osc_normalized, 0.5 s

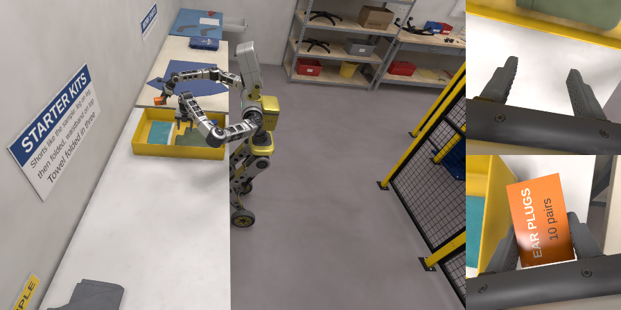R 683 -273 929, 50 18 -85, 33 -94 0, 54. L 443 206 1063, 5 0 -100, -100 0 -5, 60. Base. Camera 267 1407 2010, -8 -72 -68, -99 0 11

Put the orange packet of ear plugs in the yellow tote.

[-0.151, 0.116, 0.245, -0.003, -0.006, -0.470, 0.11, 0.000, 0.000, 0.000, 0.000, 0.000, 0.000, -0.09, 0.000, 0.000, 0.000]
